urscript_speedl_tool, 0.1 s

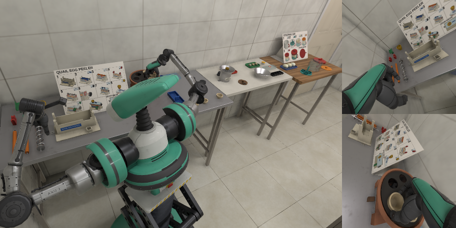R -72 767 1322, 0 100 0, -100 0 8, 32, tips 15 13 124, 15 75 125, 6 44 63, -11 43 56, -22 42 51. L -493 684 681, 0 100 0, 61 0 -79, 30, tips 15 -16 124, 15 -77 126, 7 -44 74, -10 -40 66, -21 -39 59. Base. Camera 920, 5 63 77, 100 -9 0

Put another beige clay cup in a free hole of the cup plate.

speedl(in_tool([0.000, 0.000, 0.000, 0.00, 0.00, 0.00]), a=5) # right
rq_move(148) # right
set_thumb([0.000, -0.043, 0.000]) # right
set_index([0.001, 0.076, -0.004]) # right
set_middle([0.000, -0.010, 0.041]) # right
set_ring([0.002, -0.012, 0.042]) # right
set_little([-0.005, -0.010, 0.031]) # right
speedl(in_tool([0.000, 0.000, 0.000, 0.00, 0.00, 0.00]), a=5) # left
rq_move(175) # left
set_thumb([0.000, 0.000, 0.000]) # left
set_index([0.000, 0.000, 0.000]) # left
set_middle([0.000, 0.000, 0.000]) # left
set_ring([0.000, 0.000, 0.000]) # left
set_little([0.000, 0.000, 0.000]) # left
set_base([0.000, 0.000, 0.00])
